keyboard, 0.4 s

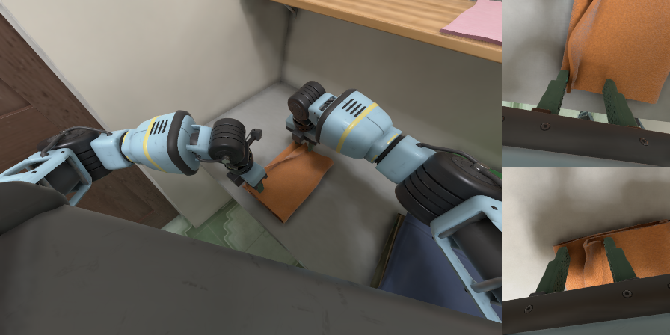R 185 469 430, 23 96 19, 72 -3 -69, 46. L 7 465 268, 26 96 9, 71 -12 -69, 46. Base. Head 14 55. Camera 1309, 0 82 57, 100 0 0

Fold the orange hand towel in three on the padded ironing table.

R> a2 f1 w2 i4 j4 L> a5 r2 w5 i3 j3
